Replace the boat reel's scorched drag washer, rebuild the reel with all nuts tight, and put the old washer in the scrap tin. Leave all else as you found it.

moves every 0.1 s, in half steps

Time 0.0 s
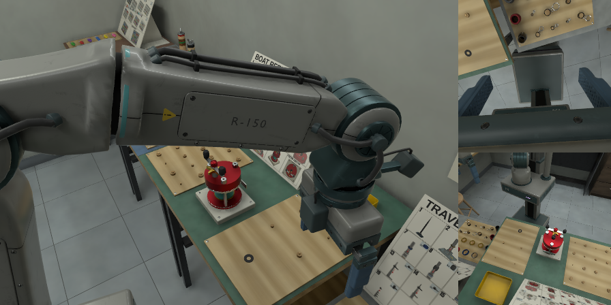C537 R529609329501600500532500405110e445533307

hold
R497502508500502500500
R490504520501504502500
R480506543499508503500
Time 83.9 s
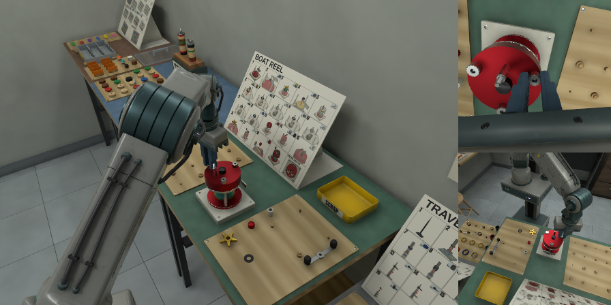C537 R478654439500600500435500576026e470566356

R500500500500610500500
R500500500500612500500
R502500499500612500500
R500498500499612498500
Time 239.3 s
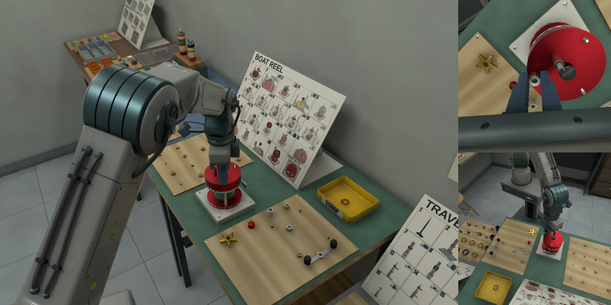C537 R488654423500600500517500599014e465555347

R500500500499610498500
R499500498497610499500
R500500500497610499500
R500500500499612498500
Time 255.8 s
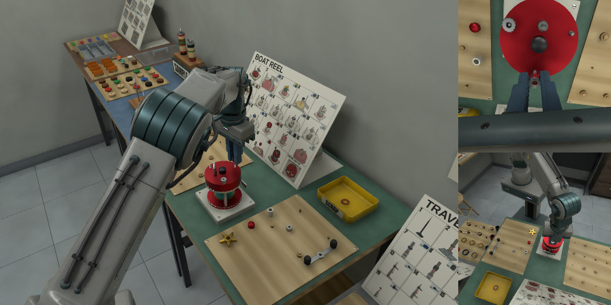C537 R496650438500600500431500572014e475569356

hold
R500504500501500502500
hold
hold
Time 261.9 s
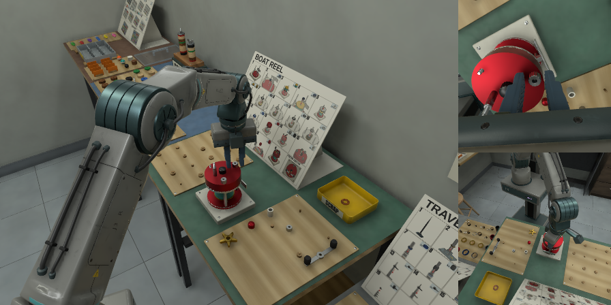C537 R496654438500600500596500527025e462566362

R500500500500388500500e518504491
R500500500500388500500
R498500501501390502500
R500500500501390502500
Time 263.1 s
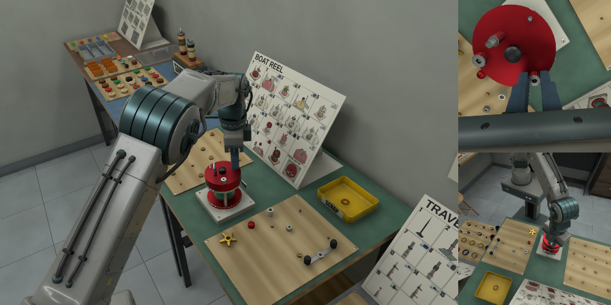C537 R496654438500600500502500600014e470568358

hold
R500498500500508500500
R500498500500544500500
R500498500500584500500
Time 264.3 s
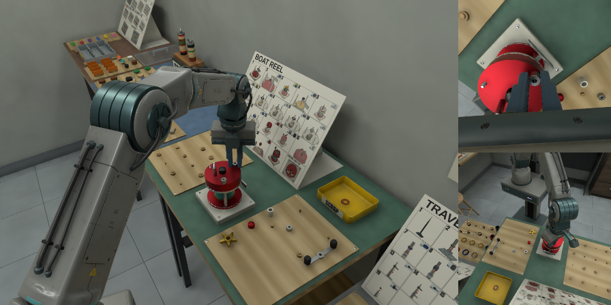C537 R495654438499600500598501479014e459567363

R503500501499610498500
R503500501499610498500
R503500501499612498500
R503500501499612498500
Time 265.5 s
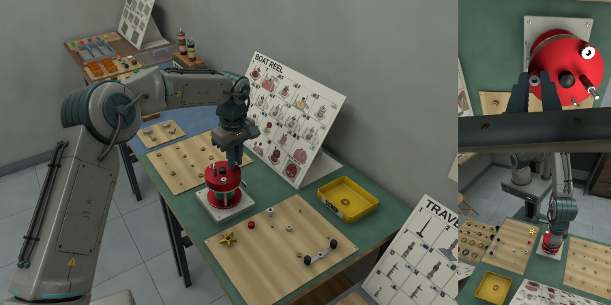C537 R495654438500600500416500446014e444570370

R502500499497610499500
R502500499497604499500
R502498499499568498500
hold
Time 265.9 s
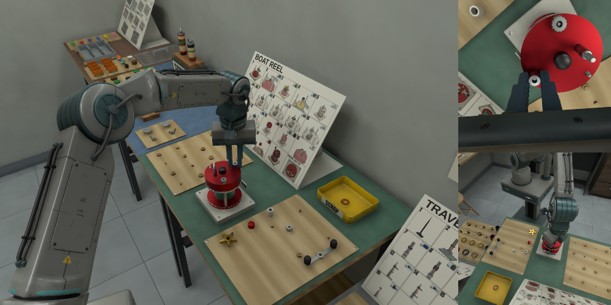C537 R495654438500600500400500502014e441572373

hold
R502498499500500500500
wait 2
R502500499500456500514
R502500499500412500511
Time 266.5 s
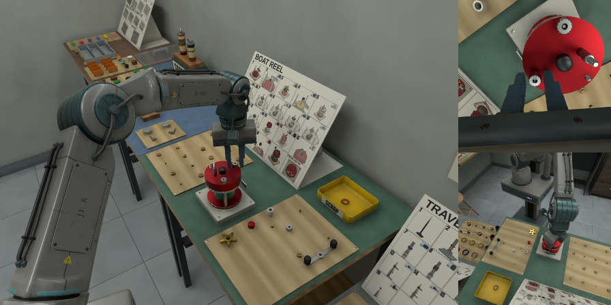C537 R496654438500600500402500483028e441572372

R500500500500390500500e517490490
R498500501501390502500
R497500499501390502500
R501500497501390502500
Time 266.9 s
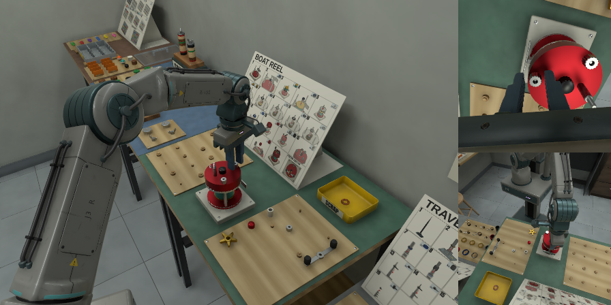C537 R496654438500600500442500418025e446570370

R499500498501388502500
R498498501501388502500
R501500502500390500500
R502500499500390500500e518496491
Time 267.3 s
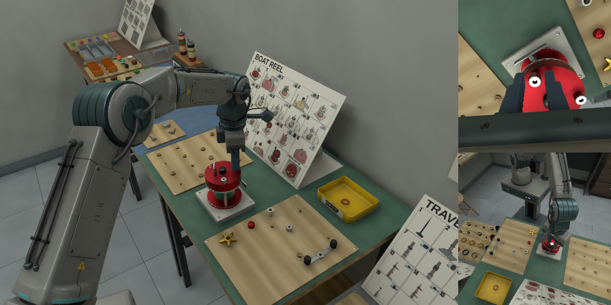C537 R496654438500600500517500401025e451568367

R500500500501390502500
R499498498501388502500
R500498500501388502500
R500500500500390500500
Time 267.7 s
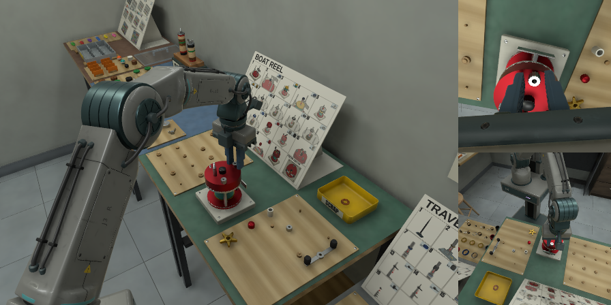C537 R496654438500600500582500443025e455567365

R500500500500390500500
R499500498501390502500
R499500498501390502500
R502500499501390502500
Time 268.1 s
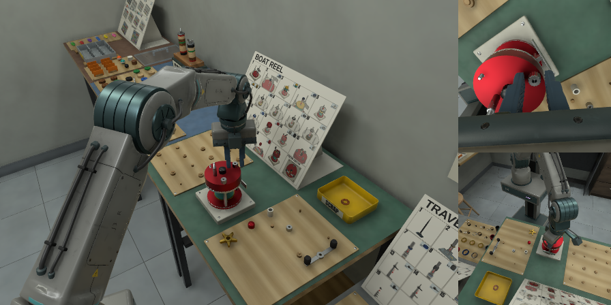C537 R495654438500600500599500517025e461567362

R500500500500388500500
R500500500500388500500e518502491
R500500500501390502500
R500500500501390502500
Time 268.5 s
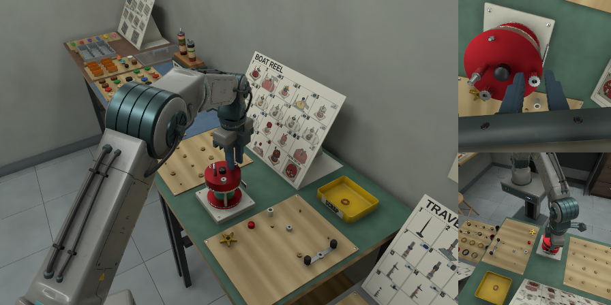C537 R496654438500600500558500582025e465567360

R502500499501390502500
R500500500500388500500
R500498500500388500500
R500498500501390502500
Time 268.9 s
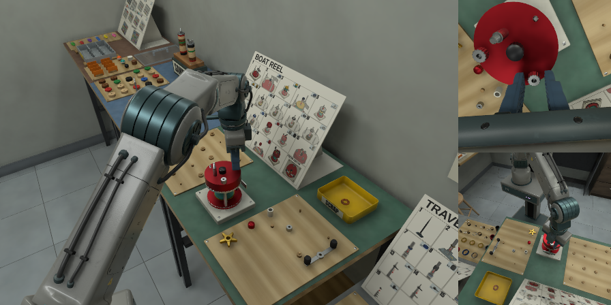C537 R496654438500600500483501598025e471568358

R500500500501390502500
R500500500501396502500
R499500498501432502500
hold
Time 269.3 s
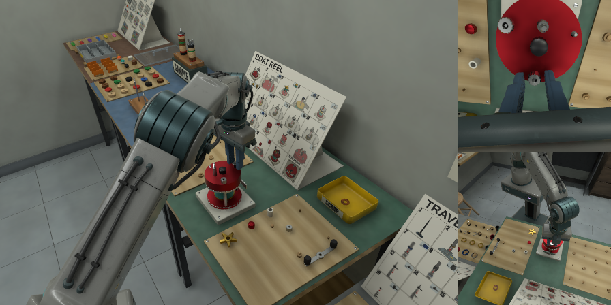C537 R496654438500600500431500572025e475570356

R500500500500496500500
hold
R500500500500500500475
hold
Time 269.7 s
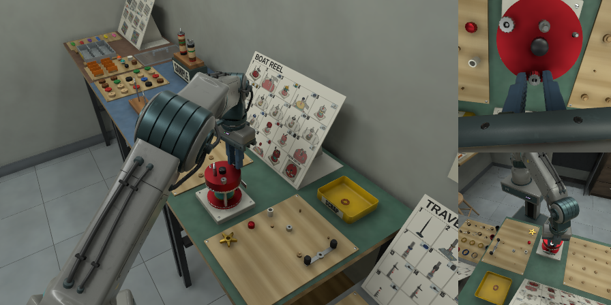C537 R496654438500600500430500572015e475570356

hold
hold
R499498498500508500500
R499500498500544500500
R499500498499584498500
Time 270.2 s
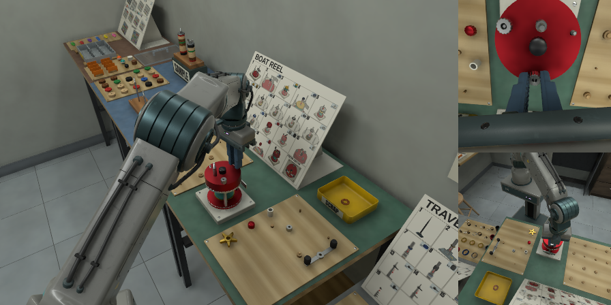C537 R496654438499600500439500579014e475570357

R499500498499606498500e468488513
R499500498499612498500
R499500498499612498500
R500500500499610498500
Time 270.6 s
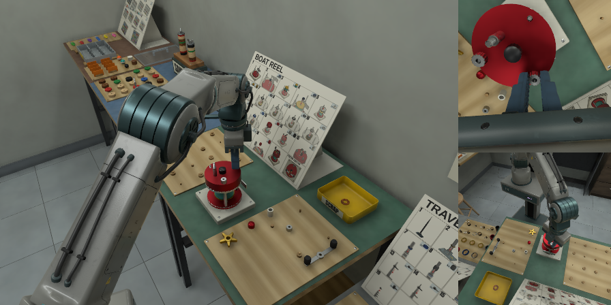C537 R496654438500600500512500599014e469568359

R500500500499610498500
R500500500500610500500
R498500501500612500500
R498500501499612498500
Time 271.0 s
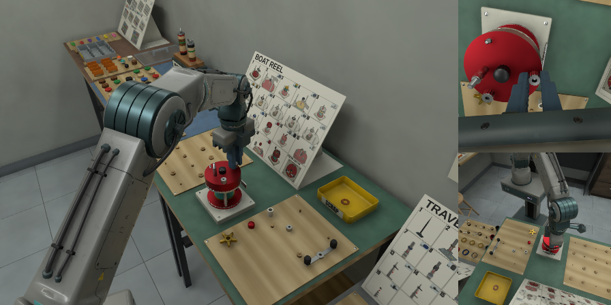C537 R496654438500600500578500562014e464567361

R501500502499610498500
R501500502500610500500
R501500502500610500500
R501500502499612498500
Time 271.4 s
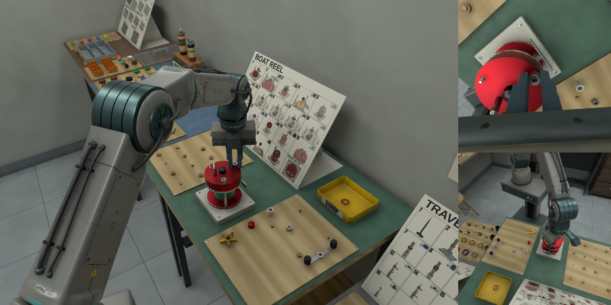C537 R495654438500600500599500489014e459567363

R501500502499612498500
R501500502499610498500
R501500502499610498500e469506515
R503500501499610498500
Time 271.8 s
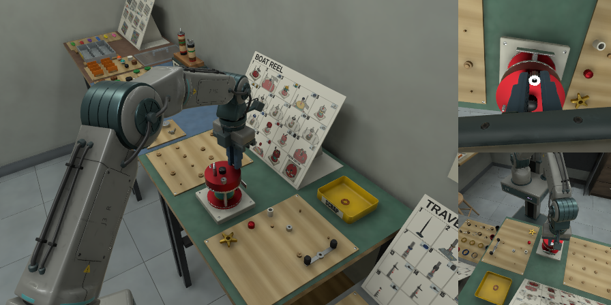C537 R495654438499600500562500422014e454567365

R503500501499612498500
R503500501499612498500
R503500501499610498500
R503500501499610498500
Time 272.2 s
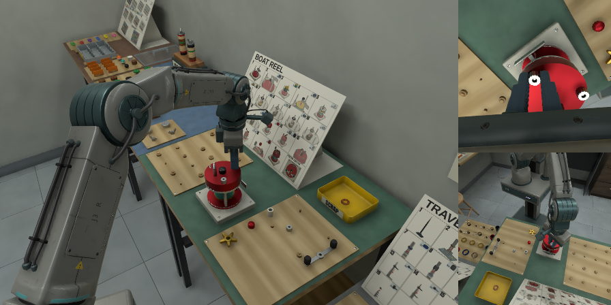C537 R495654438499600500489500401014e449568368

R502500499499612498500
R502500499499612498500
R502500499497610499500
R502500499497610499500
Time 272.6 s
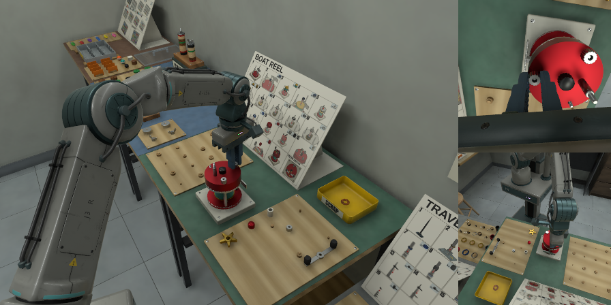C537 R495654438499600500422500438014e445570370

R502500499497610499500e473516517
R502500499499604498500
R501500497499568498500
hold
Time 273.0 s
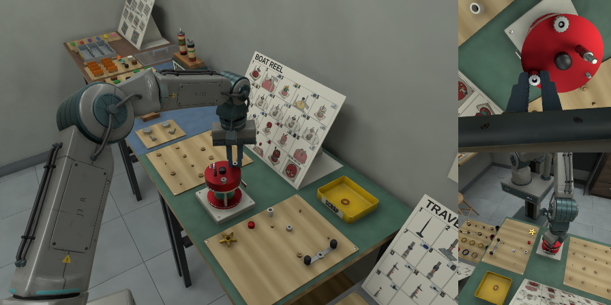C537 R495654438499600500400499500014e440572373

hold
hold
R501500497500456500514
R501500497500412500511
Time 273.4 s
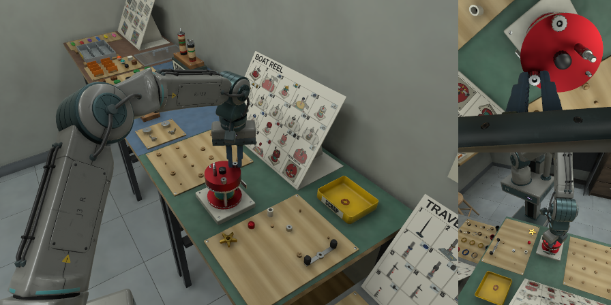C537 R495654438500600500400500492016e441572373

R501500497500390500500
R500500500500388500500
R498500501500388500500
R500500500501390502500
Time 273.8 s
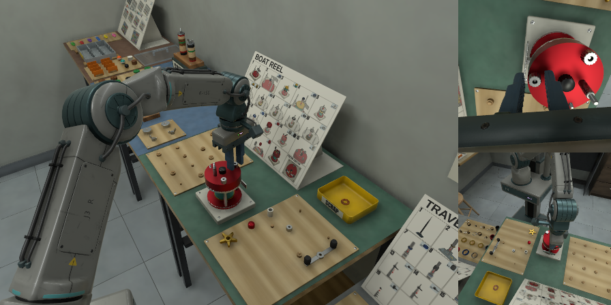C537 R495654438500600500435500424025e446570370

R500498500501390502500
R502498499501390502500e519494489
R500500500500388500500
R500500500500390500500
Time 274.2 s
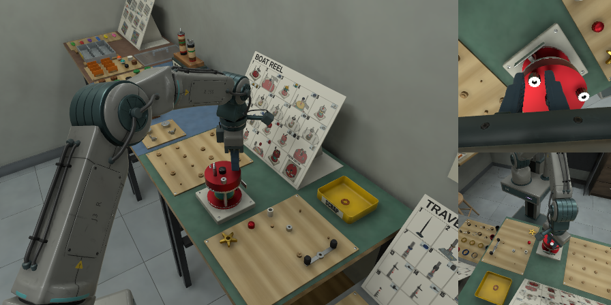C537 R496654438500600500507500400025e450568368

R500498500501390502500
R501498497501390502500
R500500500501388502500
R500500500500388500500
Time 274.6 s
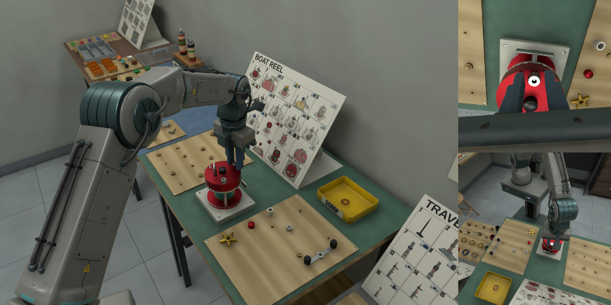C537 R496654438500600500576500435025e455567365

R500500500500390500500
R499500498501390502500
R500500500501390502500
R500500500501390502500
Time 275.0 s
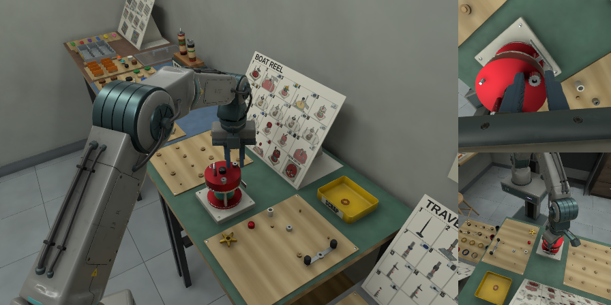C537 R496654438500600500600500507025e461567362

R500500500500388500500e518500491
R500500500500388500500
R500500500501390502500
R500500500501390502500
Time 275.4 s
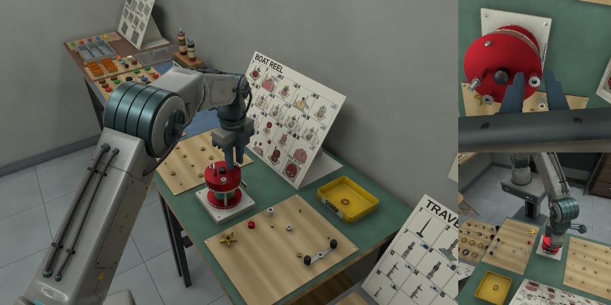C537 R495654438500600500565500576025e465567361

R502498499501390502500
R499498498500388500500
R500500500500390500500
R499500498501390502500
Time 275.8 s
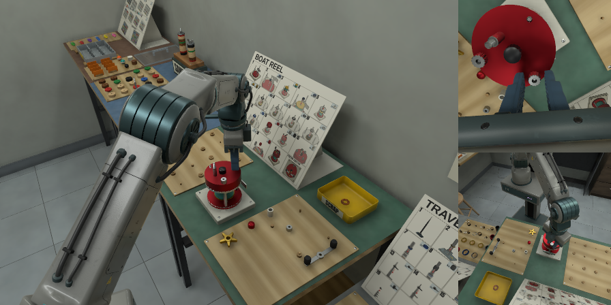C537 R496654438500600500493501600025e471568358

R500500500501390502500
R502500499501396502500
R500500500501432502500
hold
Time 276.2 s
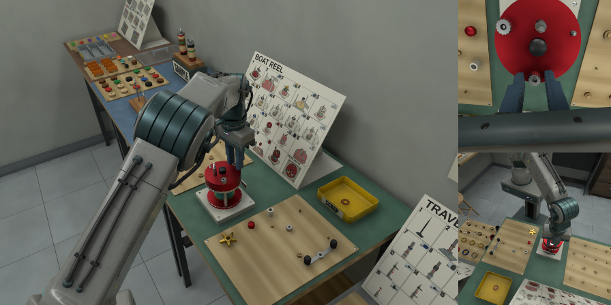C537 R496654438500600500432500573025e475570356

R500500500500496500500
hold
R500500500500500500475
hold
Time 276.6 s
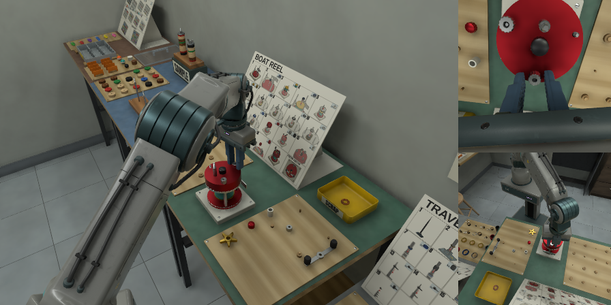C537 R496654438500600500431500572015e476570357

R499498498
hold
R499498498500508500500
R499498498500542500500
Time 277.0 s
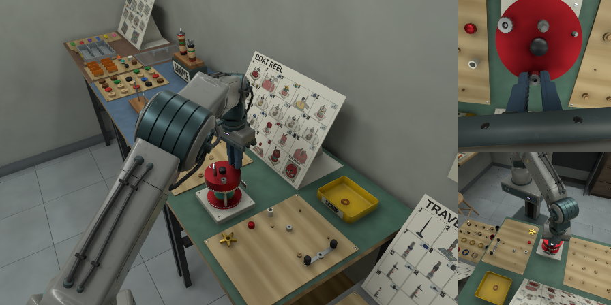C537 R496654438500600500434500575014e475570356

R499498498499582498500
R499498498499604498500e468490511
R499498498499608498500
R499498498499608498500
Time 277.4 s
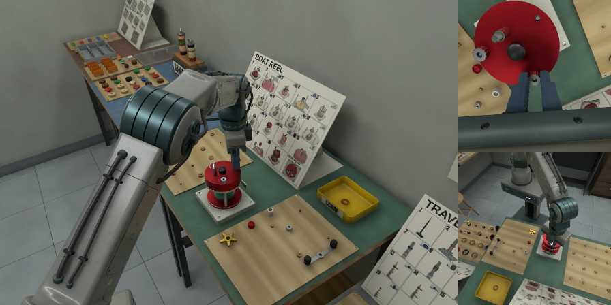C537 R496654438500600500499500600014e470568358

R500498500499608498500
R500500500500608500500
R500500500500608500500
R500500500500608500500
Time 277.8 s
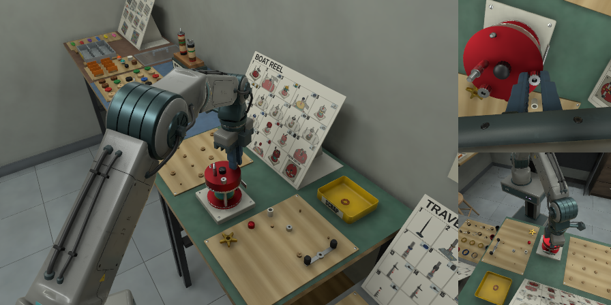C537 R496654438500600500569500572014e466567360

R498500501499608498500
R498500501499610498500
R498500501500610500500
R500500500500608500500
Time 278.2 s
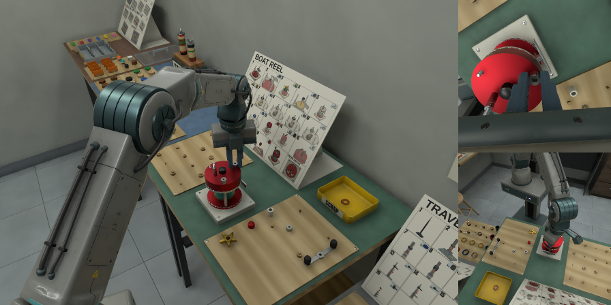C537 R495654438500600500600500504014e461567362

R501500502500608500500
R501500502499608498500
R501500502499608498500
R501500502499608498500e470504516
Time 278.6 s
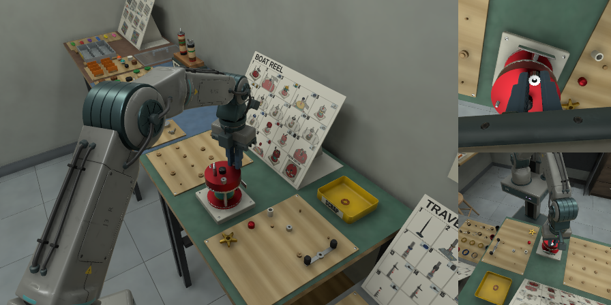C537 R495654438500600500575500434014e456567364

R501500502499608498500
R501500502499608498500
R501500502499608498500
R503500501499610498500
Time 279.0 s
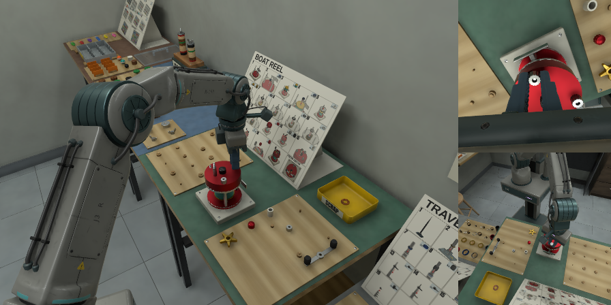C537 R495654438500600500508500400014e451568367

R502500499499610498500
R502500499499610498500
R502500499499610498500
R502500499499610498500
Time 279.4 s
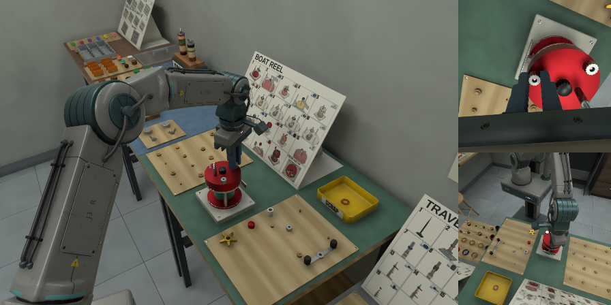C537 R495654438500600500437500422014e446569369

R502500499499604498500
R502500499500568500500
R500500500500530500500
hold
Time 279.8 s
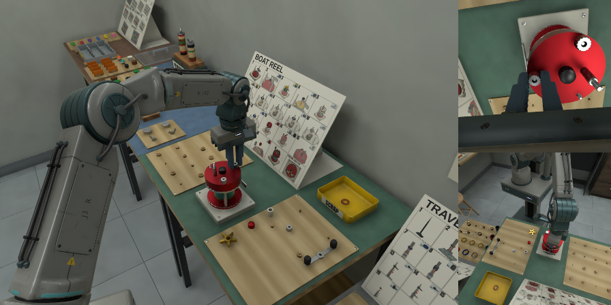C537 R495654438500600500412500453015e444571371

hold
R500500500500518500500e491506504
R500500500500534500500
R500500500500544500500
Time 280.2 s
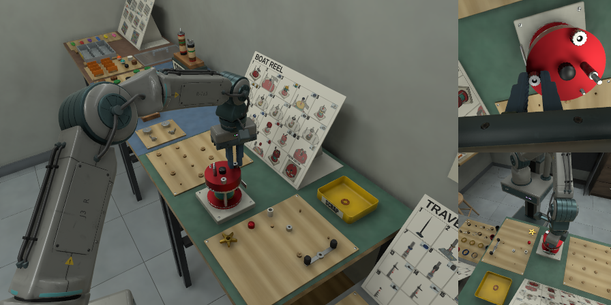C537 R495654438500600500406500466015e443571372

R500500500500542500500
R500500500500528500500
hold
hold
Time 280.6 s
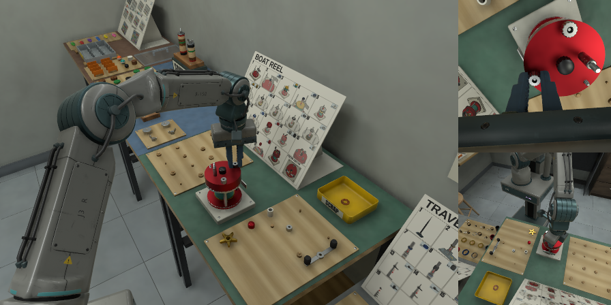C537 R495654438500600500402500482014e441572372

R502500499500500500515
R502498499500500500511
hold
hold
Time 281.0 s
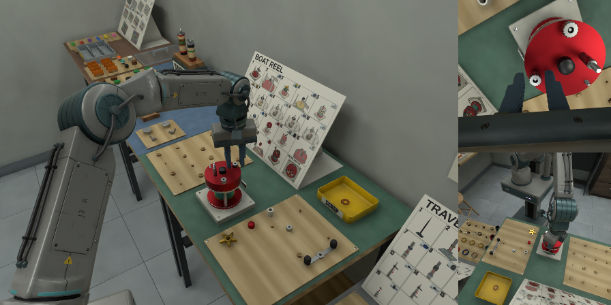C537 R496654438500600500402500482025e442572372

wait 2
R499496498
R499486498
R499474498500498500500
R507468492500484500500
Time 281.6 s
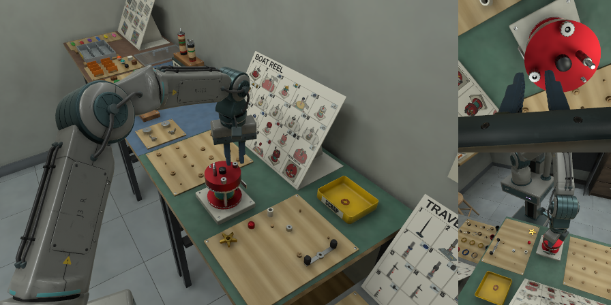C537 R495650438500600500402500481025e441571371

R516472483500464500500
R530486470500436500500
R542502458500412500500
R548518451501396502500
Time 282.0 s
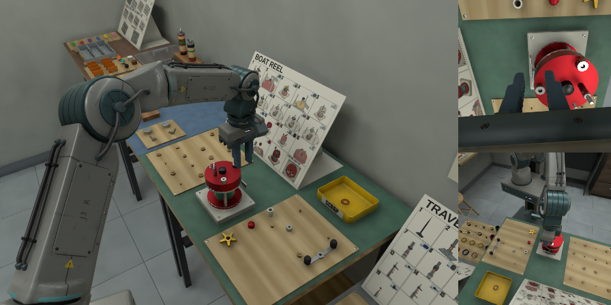C537 R502649431500600500423500437025e446567367

R549526448501392502500
R549536448500390500500
R549540448500390500500e543492479
R549544448500390500500
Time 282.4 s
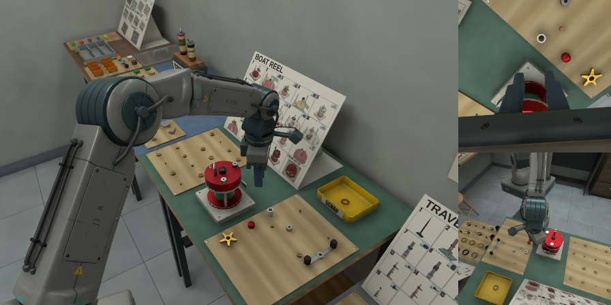C537 R512656421500600500489500401025e455564362

R549546448501392502500
R549546448501392502500
R549546448500392500500
R548544451500392500500
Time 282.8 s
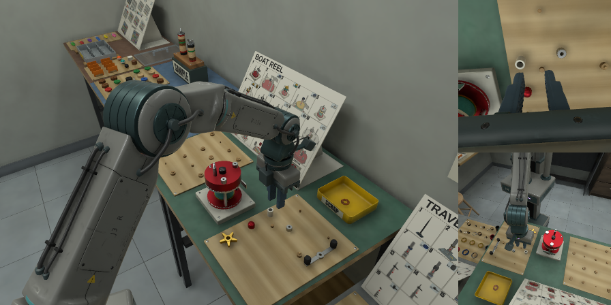C537 R522666410500600500561500421025e467564356

R547544454500398500500
R537540462500418500500
R523532474500444500500
R510516489500472500500
